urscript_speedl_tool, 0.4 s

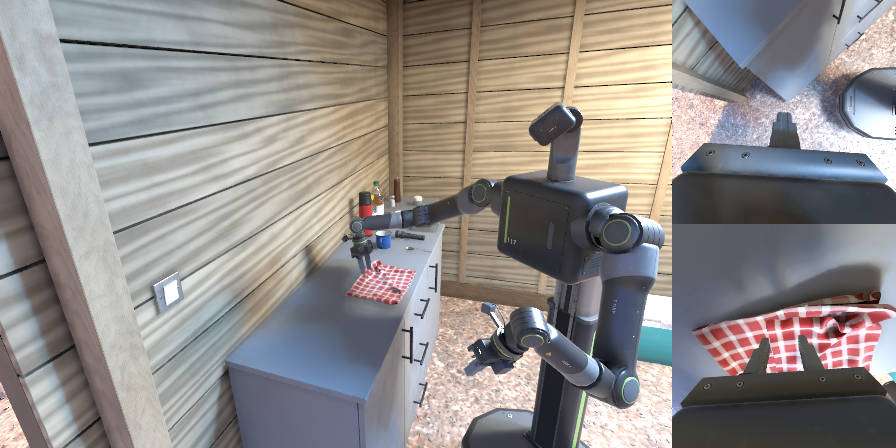R 89 770 1533, 16 98 -13, 59 2 81, 40. L 291 670 755, -41 83 37, 89 29 34, 0. Camera 830, -2 34 94, 100 6 0

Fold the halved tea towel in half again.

speedl(in_tool([0.002, -0.002, 0.001, -0.01, 0.00, 0.05]), a=5) # right
rq_move(161) # right
speedl(in_tool([0.000, 0.001, -0.001, 0.00, 0.00, 0.00]), a=5) # left
rq_move(255) # left
